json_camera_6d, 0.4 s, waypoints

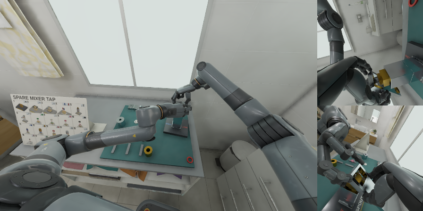R 128 -4 637, -11 88 46, -96 -21 16, 34, tips 17 21 123, 26 72 124, 6 72 124, -14 43 56. L 107 10 567, 30 -29 91, -96 -10 28, 69, tips 16 -4 124, 27 -89 124, 6 -89 125, -13 -40 66. Base. Head 15 43. Camera 598, 0 -74 -68
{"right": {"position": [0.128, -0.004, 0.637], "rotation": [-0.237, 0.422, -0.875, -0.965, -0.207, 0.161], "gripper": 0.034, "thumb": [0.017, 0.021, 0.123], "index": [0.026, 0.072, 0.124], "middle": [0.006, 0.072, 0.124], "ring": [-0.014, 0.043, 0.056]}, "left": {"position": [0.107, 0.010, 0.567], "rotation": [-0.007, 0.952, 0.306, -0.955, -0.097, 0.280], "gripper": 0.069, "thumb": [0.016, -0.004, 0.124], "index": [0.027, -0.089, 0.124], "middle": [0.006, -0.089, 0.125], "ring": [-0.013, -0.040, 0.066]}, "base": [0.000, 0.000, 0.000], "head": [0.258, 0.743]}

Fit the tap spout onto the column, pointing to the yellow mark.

{"right": {"position": [0.128, -0.005, 0.636], "rotation": [-0.237, 0.424, -0.874, -0.965, -0.207, 0.161], "gripper": 0.019, "thumb": [0.021, 0.050, 0.114], "index": [0.025, 0.056, 0.120], "middle": [0.006, 0.058, 0.119], "ring": [-0.013, 0.043, 0.056]}, "left": {"position": [0.066, 0.017, 0.534], "rotation": [0.033, 0.984, 0.177, -0.977, -0.006, 0.212], "gripper": 0.069, "thumb": [0.017, -0.004, 0.124], "index": [0.028, -0.089, 0.124], "middle": [0.006, -0.089, 0.125], "ring": [-0.013, -0.040, 0.066]}, "base": [0.000, 0.000, 0.000], "head": [0.258, 0.743]}
